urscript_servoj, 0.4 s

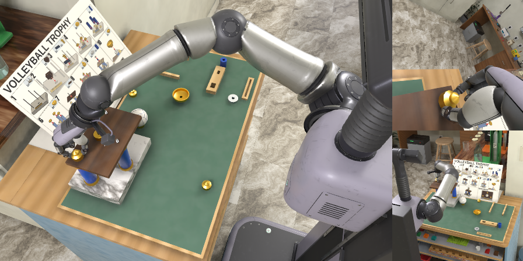R joints 114 7 56 67 -66 -39 18, 617 90 180, 0 0 -100, 81 58 0, 10, tips 12 24 104, 12 56 105, 6 38 59, -9 35 52. Torso joints 742. Base. Camera 207 372 866, 19 -53 -83, -94 -33 -1
servoj([1.9965, 0.1286, 0.9861, 1.1627, -1.1464, -0.6790, 0.3114])
rq_move(223)
set_thumb([0.012, 0.024, 0.104])
set_index([0.012, 0.056, 0.105])
set_middle([0.006, 0.038, 0.059])
set_ring([-0.009, 0.035, 0.052])
set_torso([0.742])
set_base([0.000, 0.000, 0.0000])

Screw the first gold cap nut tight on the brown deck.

servoj([1.9966, 0.1274, 0.9871, 1.1610, -1.1450, -0.6810, 0.3107])
rq_move(200)
set_thumb([0.007, 0.019, 0.104])
set_index([0.017, 0.060, 0.105])
set_ring([-0.009, 0.035, 0.051])
set_base([0.000, 0.000, 0.0005])
